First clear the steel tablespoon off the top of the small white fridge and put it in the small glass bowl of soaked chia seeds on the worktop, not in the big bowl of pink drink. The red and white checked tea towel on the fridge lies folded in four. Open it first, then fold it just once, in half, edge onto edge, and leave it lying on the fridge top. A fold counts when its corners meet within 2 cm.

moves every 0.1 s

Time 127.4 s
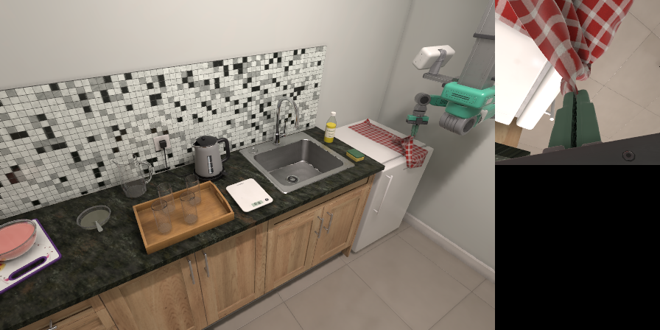C534 R770708635499598480598497480002e850652612

R543497496496483510500
R542504496496484512500
R540512496497485513500
R538517497498486514500
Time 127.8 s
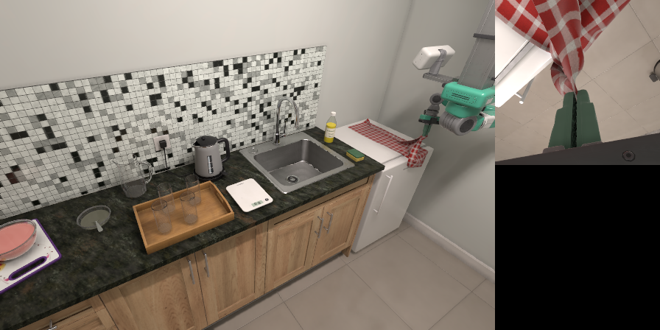C534 R787709634488595473599513502002e858659591

R537522497499486515500e507513457
R537525497500487515500e505503462
R536528497501488514500e502510466
R534531497503489514500e498522469
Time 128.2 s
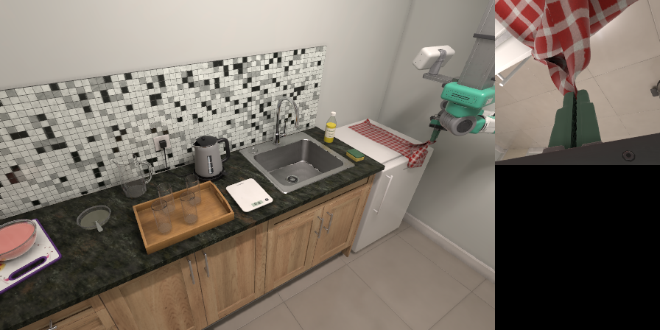C534 R802719632473591469592533519002e860665575

R531536496504490513500e496526471
R529538497506491511500e495524474
R525539498507493509500
R522538498507494508500
